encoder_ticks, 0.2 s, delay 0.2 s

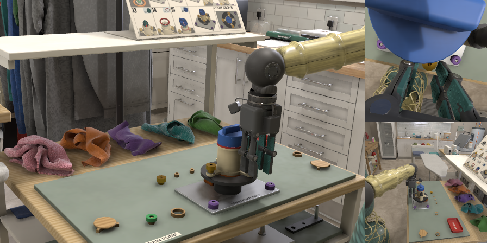R joints 151 53 46 128 -59 -79 72, 537 -236 105, 0 0 -100, -25 -97 0, 32. Torso joints 406. Camera -42 660 533, 64 -71 -30, -73 -68 3
3763,2647,2567,3499,1381,1154,2871,32,406

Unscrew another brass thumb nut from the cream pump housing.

3786,2624,2539,3494,1398,1174,3031,16,404
